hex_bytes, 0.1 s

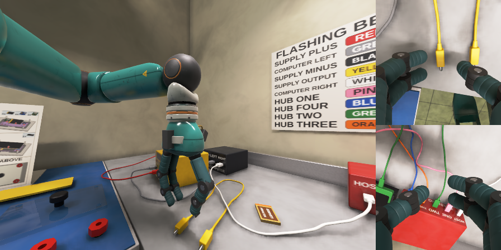R 361 -21 77, 0 100 0, -92 0 40, 21, tips 0 -19 146, 12 19 147, -12 19 147. L -10 141 238, 0 100 0, 74 0 -67, 34, tips 0 30 146, 12 -21 147, -12 -21 147. Base. Head 36 0. Camera 192, 0 0 100, 100 0 0

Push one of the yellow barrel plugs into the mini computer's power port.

800800800800800800D45800800800800800800800800800800800800800800800CB18008388008007E47FF8007EE800800800800800800
